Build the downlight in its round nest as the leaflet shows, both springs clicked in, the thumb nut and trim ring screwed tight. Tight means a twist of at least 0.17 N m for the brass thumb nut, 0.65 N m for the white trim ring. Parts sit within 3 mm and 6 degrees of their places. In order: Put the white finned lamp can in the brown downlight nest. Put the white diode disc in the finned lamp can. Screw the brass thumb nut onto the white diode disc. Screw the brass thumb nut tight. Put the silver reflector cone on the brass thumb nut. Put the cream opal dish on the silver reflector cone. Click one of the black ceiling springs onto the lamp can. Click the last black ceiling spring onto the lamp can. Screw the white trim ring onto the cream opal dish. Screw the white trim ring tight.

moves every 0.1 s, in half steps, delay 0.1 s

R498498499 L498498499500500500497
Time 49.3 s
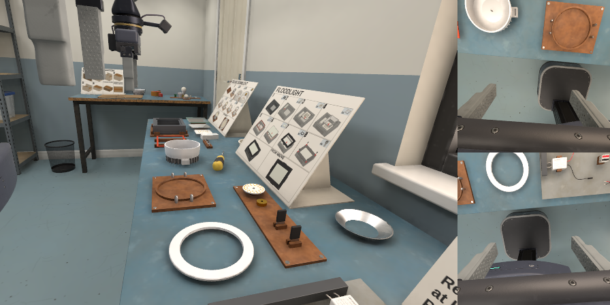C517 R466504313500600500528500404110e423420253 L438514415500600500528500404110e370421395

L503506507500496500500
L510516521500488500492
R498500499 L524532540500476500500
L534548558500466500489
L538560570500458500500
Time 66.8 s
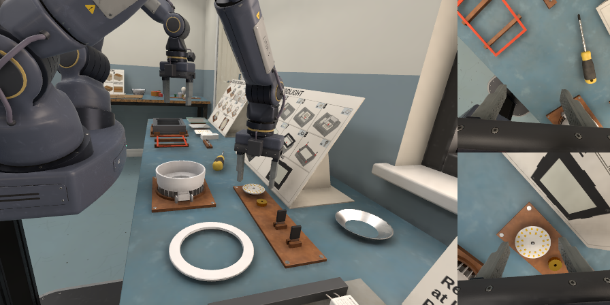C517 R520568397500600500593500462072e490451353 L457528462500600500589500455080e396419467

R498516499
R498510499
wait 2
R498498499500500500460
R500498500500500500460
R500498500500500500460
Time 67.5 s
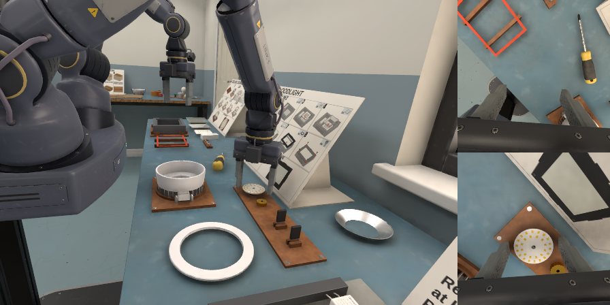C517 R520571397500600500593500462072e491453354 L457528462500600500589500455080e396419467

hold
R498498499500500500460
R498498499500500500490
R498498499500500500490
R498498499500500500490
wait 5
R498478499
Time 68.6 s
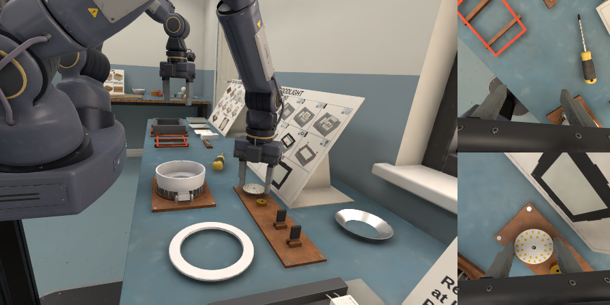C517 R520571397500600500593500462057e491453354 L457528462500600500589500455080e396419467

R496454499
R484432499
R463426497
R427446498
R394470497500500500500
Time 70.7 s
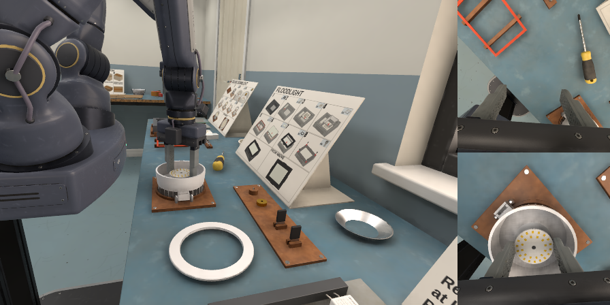C517 R473563396500600500593500462057e471434361 L457528462500600500589500455080e396419467

R497506501
R499508502
R499508502
R498508499
R499508497
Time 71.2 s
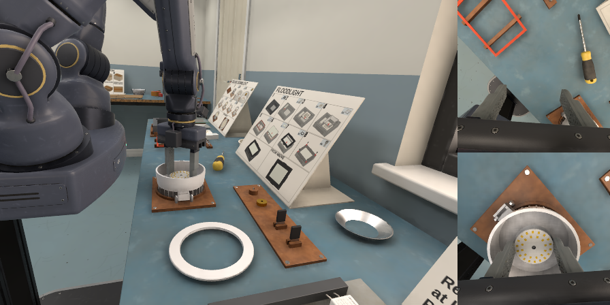C517 R473565397500600500593500462057e472435364 L457528462500600500589500455080e396419467

R499510497
R498508499
R498504499
hold
hold
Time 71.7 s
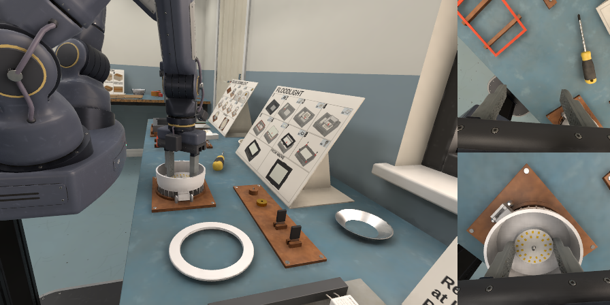C517 R473567396500600500593500462057e473436366 L457528462500600500589500455080e396419467

R498498499500500500515
R498498499500500500510
hold
R498500499
hold
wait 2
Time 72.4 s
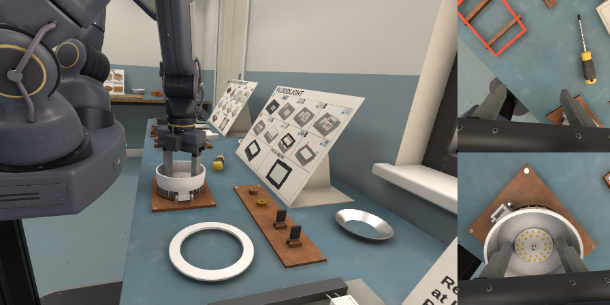C517 R473567396500600500593500462067e473436366 L457528462500600500589500455080e396419467

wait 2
R498478499
R501454498501498498503
R511434495501492498500
R525428490500480500492
R562456478500456500500
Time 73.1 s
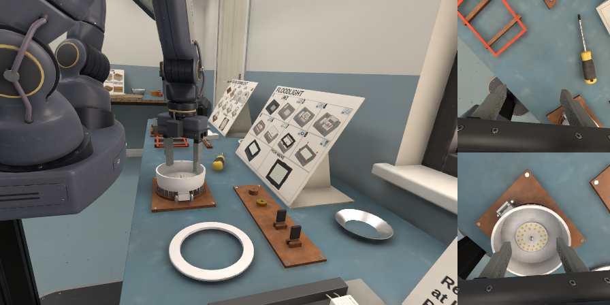C517 R475556396501600501594500467067e470432357 L457528462500600500589500455080e396419467

R596494470500432500482
R612514468499420502500
R612520468500416500485
R613520466501416498500
R610520467499418497495
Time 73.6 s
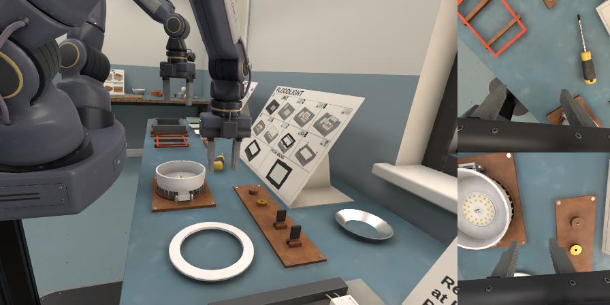C517 R502556388499600501595501532045e480439340 L457528462500600500589500455080e396419467

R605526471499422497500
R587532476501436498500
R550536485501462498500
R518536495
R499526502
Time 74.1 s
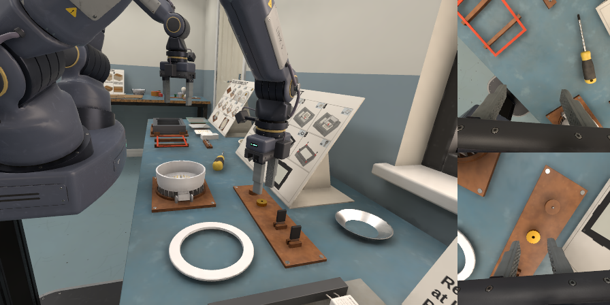C517 R524564382499600501564500577040e491454332 L457528462500600500589500455080e396419467

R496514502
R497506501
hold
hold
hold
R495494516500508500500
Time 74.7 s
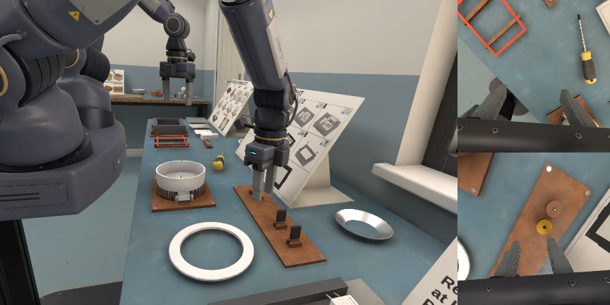C517 R524568382500600501564499577040e492456333 L457528462500600500589500455080e396419467

R492492531500516500500
R492498533500516500500
R494504527500514500500
R496504517
R497500505500504500500
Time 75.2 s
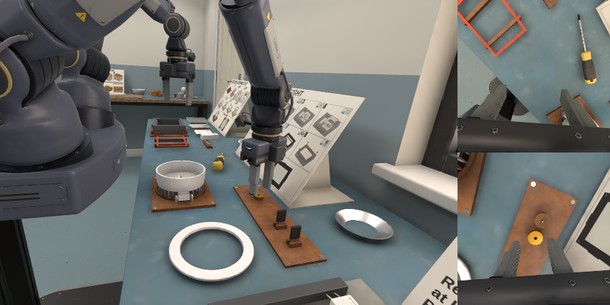C517 R522567389500600501572500569040e493456338 L457528462500600500589500455080e396419467

hold
hold
R497510501
R497522501498498499500
R499524502
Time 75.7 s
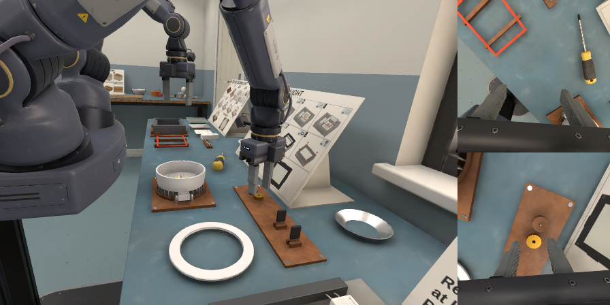C517 R522568390500600501574500568040e493456339 L457528462500600500589500455080e396419467

R498520499500500500500
R498510499
hold
hold
R498498499500500500460
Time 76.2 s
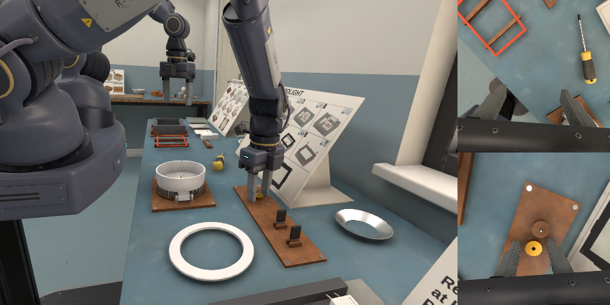C517 R522573390500600500573500568040e495459341 L457528462500600500589500455080e396419467

hold
hold
hold
hold
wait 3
R497478501
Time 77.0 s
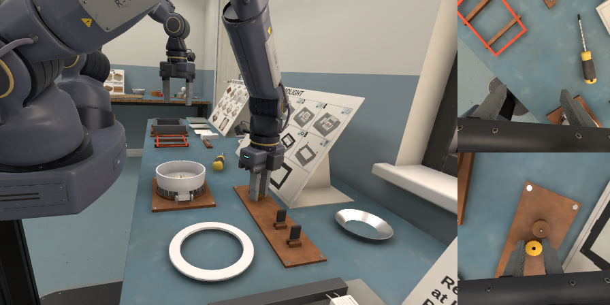C517 R522573390500600500573500568024e495459341 L457528462500600500589500455080e396419467

R494454501500496500500
R479434503500484500500
R456428505500466500500e470458473
R422444509500438500500
R397470511500418500500
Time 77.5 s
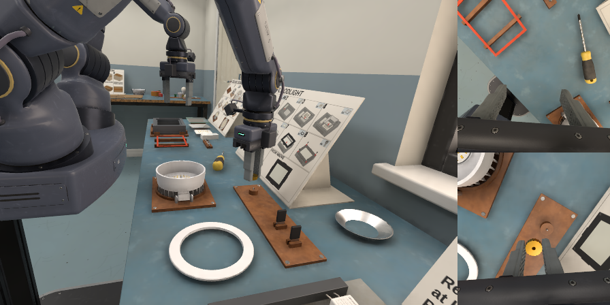C517 R516559391500600500560499580024e490451337 L457528462500600500589500455080e396419467

R380480515500406500500
R382480516500404500500
R383482514499406502500
R387486515499408502500
R411504511500428500500
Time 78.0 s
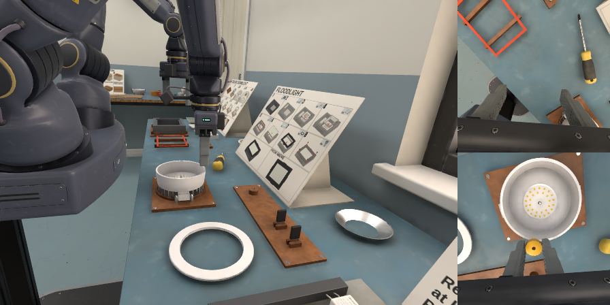C517 R484553395500600500476500597024e483443336 L457528462500600500589500455080e396419467

R438526507500452500500
R467536502501476503500
R488534500
R498524499500500500500
R500514500e511514505
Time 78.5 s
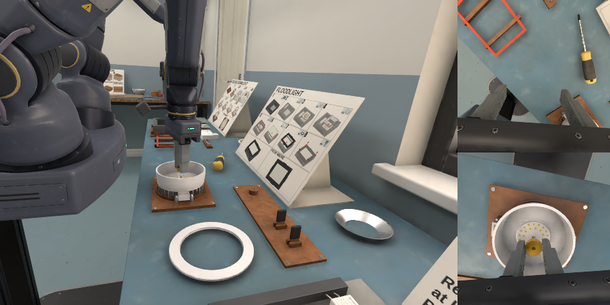C517 R473561396499600500447500585024e486446342 L457528462500600500589500455080e396419467

R498506499
hold
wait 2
R498500499
R497504498
R495508497
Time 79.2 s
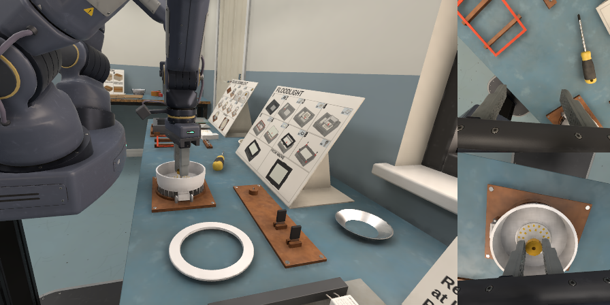C517 R473562396500600500447500585024e488448343 L457528462500600500589500455080e396419467

R497510498
R497510501
R497510501
R498508499
R498504499
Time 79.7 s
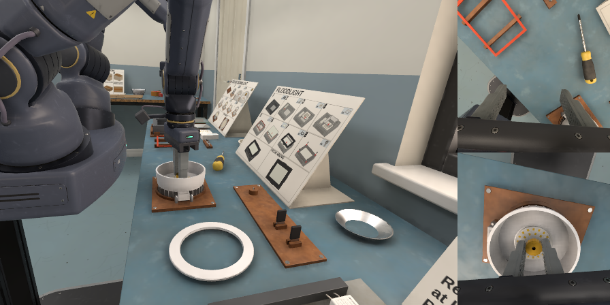C517 R473565396500600500447500585024e489450345 L457528462500600500589500455080e396419467

R498498499
hold
hold
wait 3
R498500499500526500500
R498500499500556500500
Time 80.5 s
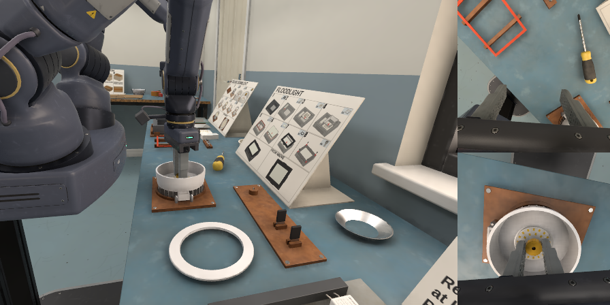C517 R473565396500600500449500586024e489449345 L457528462500600500589500455080e396419467

R498500499500582500500
R498500499500600500500
R498500499500608500500
R498500499500610500500
R498500499500614500500e486486522
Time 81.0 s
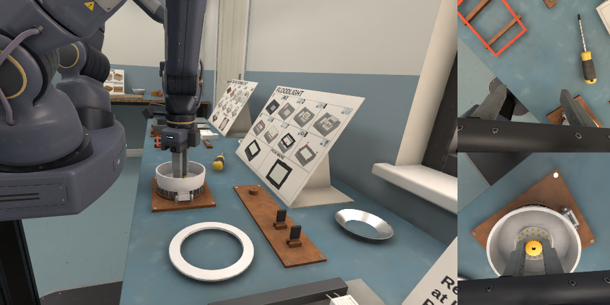C517 R473565396500600500532500595024e486445349 L457528462500600500589500455080e396419467

R498500499500614500500e486486522
R498500499500612500500e481484526
R498500499500612500500e478484526
R498500499500610500500e478484526
R498500499500612500500e476484530
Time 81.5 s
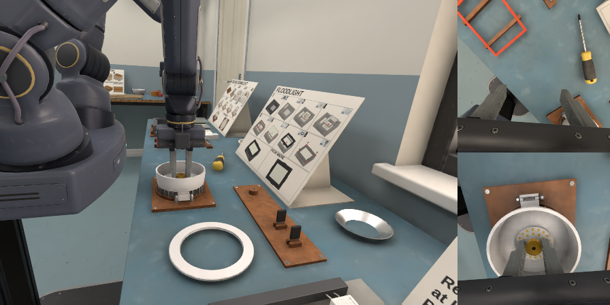C517 R473565396500600500598500518024e480440355 L457528462500600500589500455080e396419467

R498500499500612500500e475484531
R498500499500610500500e475486531
R497500498500610500500e473488530
R497500498500610500500
R497500498499612502500
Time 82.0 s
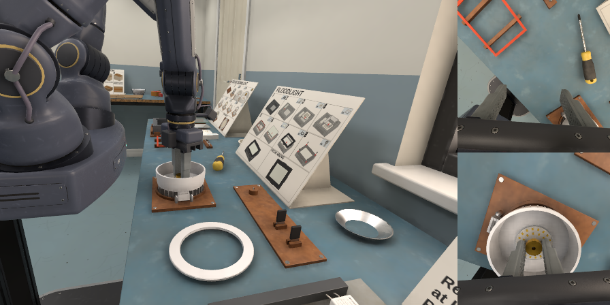C517 R473565396500600500565500424024e473436363 L457528462500600500589500455080e396419467

R496502499499612502500
R496502499500612500500
R497502498500612500500
R496502499500612500500
R496502499500610500500
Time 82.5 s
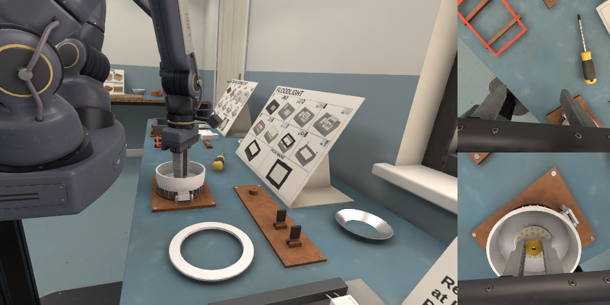C517 R473565396500600500464500407024e465433371 L457528462500600500589500455080e396419467

R496502499500588500500
R497502501500566500515
R497502501500538500509
hold
hold
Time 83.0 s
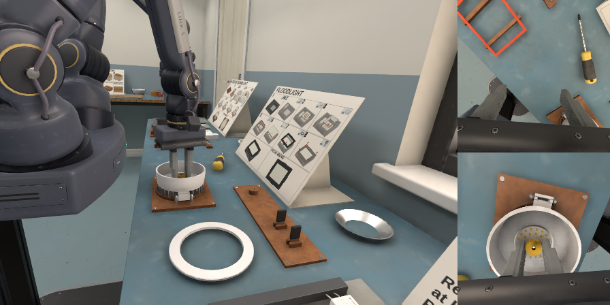C517 R473565396500600500416500446024e459432377 L457528462500600500589500455080e396419467

hold
hold
R498498499500494500500
R498498499500474500500
R498498499500448500500
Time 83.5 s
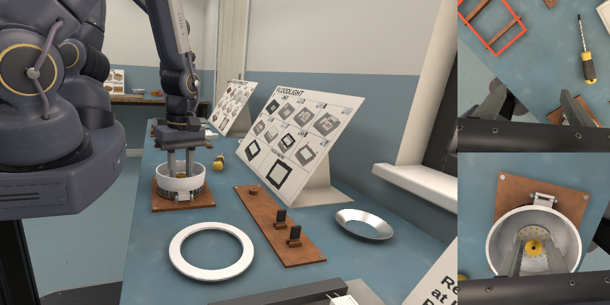C517 R473565396500600500419500442033e460432377 L457528462500600500589500455080e396419467

R499500497500420500500e526504472
R499500497500400500500e532506466
R498498499500394500500e530506469
R498498499500390500500e530506469
R498498499500392500500e530510469
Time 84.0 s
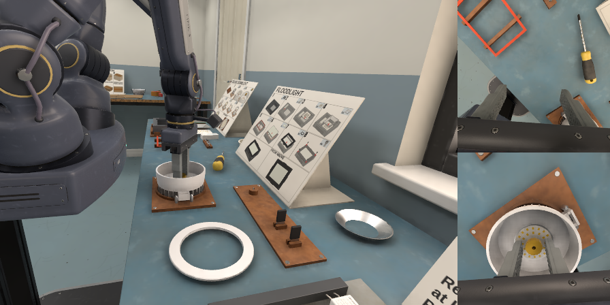C517 R473565396500600500489500401033e466433371 L457528462500600500589500455080e396419467

R498498499500390500500e531512468
R499498497500390500500e531512468
R499500497499392502500
R498500499500392500500
R498498499500392500500
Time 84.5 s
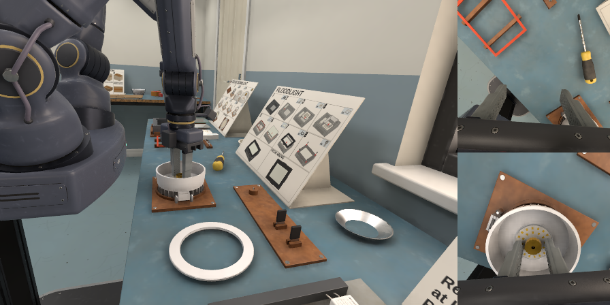C517 R473565396500600500580500441033e474436362 L457528462500600500589500455080e396419467

R498498499500392500500
R498500499500390500500
R498500499500390500500
R498498499500390500500
R498498499500390500500
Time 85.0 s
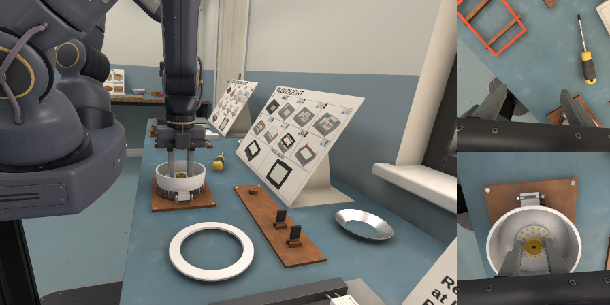C517 R473565396500600500592500539033e481440355 L457528462500600500589500455080e396419467

R498498499500390500500
R498500499500388500500
R498500499500390500500
R498498499500390500500e521524475
R500498500500392500500
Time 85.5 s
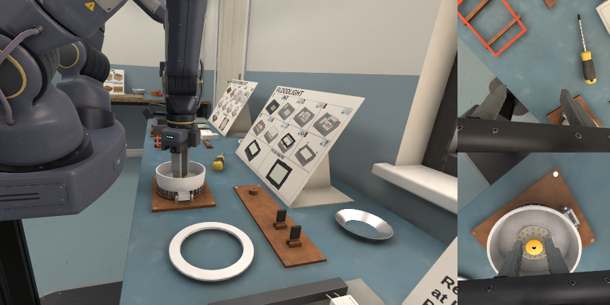C517 R473565396500600500513500599033e486446349 L457528462500600500589500455080e396419467

R498500499500388500500
R498498499502392501500
R498498499502388501500
R498500499500394500500
R498500499500410500500
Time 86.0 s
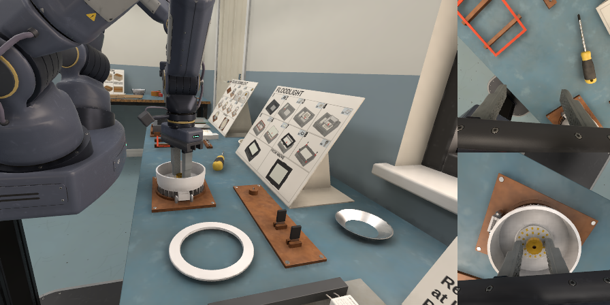C517 R473565396500600500421500562033e490451343 L457528462500600500589500455080e396419467

R498498499501434498500
R498498499501462498500
hold
hold
hold
